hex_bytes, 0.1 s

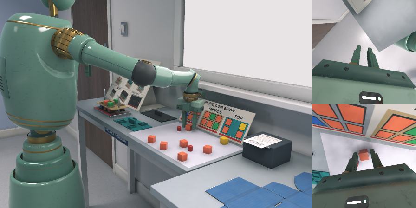R 151 419 1239, -1 100 0, 85 1 -52, 37. L -430 285 1846, 1 100 0, -27 1 -96, 20. Base. Camera 441, 0 25 97, 100 0 0

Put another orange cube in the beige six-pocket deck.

7FE7F88098017FE81DD5F800800800800800800D10800800800
